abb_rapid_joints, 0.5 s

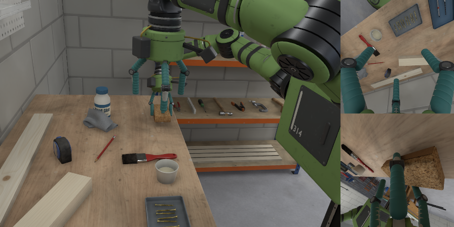R joints -51 107 20 61 149 -83 -30, 399 -498 48, 2 57 -82, -4 -82 -57, 71. L joints 129 -1 -107 59 -48 97 -123, 477 -36 300, 0 0 -100, 0 100 0, 102. Torso joints 713. Camera 558 530 538, -17 -89 -43, -99 15 7
T_ROB_R: MoveAbsJ [-51.2,107.0,19.6,61.4,149.0,-83.0,-29.7], vmax, fine, tool0;
T_ROB_R: g_MoveTo 71.1;
T_ROB_L: MoveAbsJ [129.4,-0.9,-106.8,59.2,-48.0,97.2,-123.2], vmax, fine, tool0;
T_ROB_L: g_MoveTo 102.0;
Set_torso [713.3];

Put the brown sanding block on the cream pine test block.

T_ROB_R: MoveAbsJ [-22.1,80.7,24.4,80.9,116.3,-92.5,-2.9], vmax, fine, tool0;
T_ROB_R: g_MoveTo 31.6;
T_ROB_L: MoveAbsJ [129.5,-0.7,-107.0,59.5,-47.8,96.9,-123.2], vmax, fine, tool0;
